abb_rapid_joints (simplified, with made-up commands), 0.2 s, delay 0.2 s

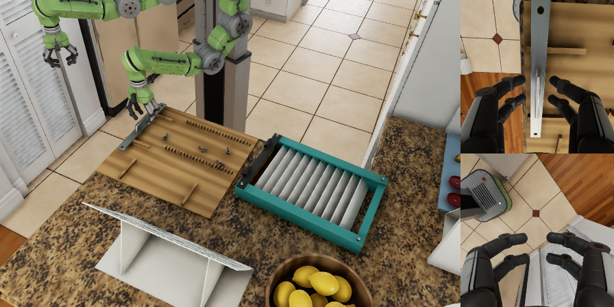R joints 20 -14 83 37 50 -134 55, 489 -348 114, 0 0 -100, 90 -43 0, 27, tips 18 -21 130, 18 22 131, -18 22 131, -18 -21 131. L joints -16 -13 44 82 117 151 59, 443 95 56, 0 0 -100, -27 96 0, 38, tips 18 27 146, 18 -27 146, -18 -27 146, -18 27 147. Torso joints 844. Base. Camera 1123 1068 1053, -54 -43 -72, -65 76 3
T_ROB_R: MoveAbsJ [20.2,-14.0,83.3,36.7,49.6,-133.9,54.8], v10, fine, tool0;
T_ROB_R: g_MoveTo 26.7;
T_ROB_R: Set_thumb [18.4,-21.2,130.2];
T_ROB_R: Set_index [18.4,21.5,131.0];
T_ROB_R: Set_middle [-18.4,21.5,130.5];
T_ROB_R: Set_ring [-18.4,-21.2,131.0];
T_ROB_L: MoveAbsJ [-15.8,-12.5,44.2,82.3,117.1,151.3,58.6], v10, fine, tool0;
T_ROB_L: g_MoveTo 38.3;
T_ROB_L: Set_thumb [18.5,27.1,146.2];
T_ROB_L: Set_index [18.4,-27.2,146.3];
T_ROB_L: Set_middle [-18.4,-27.3,146.5];
T_ROB_L: Set_ring [-18.4,27.4,146.5];
Set_torso [844.2];
Set_base [0.0,0.0,0.0];

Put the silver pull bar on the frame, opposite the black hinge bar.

T_ROB_R: MoveAbsJ [20.2,-14.1,83.4,36.8,49.7,-134.0,54.8], v10, fine, tool0;
T_ROB_R: g_MoveTo 26.6;
T_ROB_R: Set_thumb [18.4,-20.9,130.4];
T_ROB_R: Set_index [18.4,21.3,130.9];
T_ROB_R: Set_middle [-18.4,21.3,130.4];
T_ROB_R: Set_ring [-18.4,-21.5,131.1];
T_ROB_L: MoveAbsJ [-14.6,-8.2,37.5,82.2,122.6,144.7,62.2], v150, fine, tool0;
T_ROB_L: g_MoveTo 38.2;
T_ROB_L: Set_thumb [18.5,27.2,146.2];
T_ROB_L: Set_index [18.4,-27.3,146.2];
T_ROB_L: Set_middle [-18.4,-27.4,146.4];
T_ROB_L: Set_ring [-18.4,27.5,146.5];
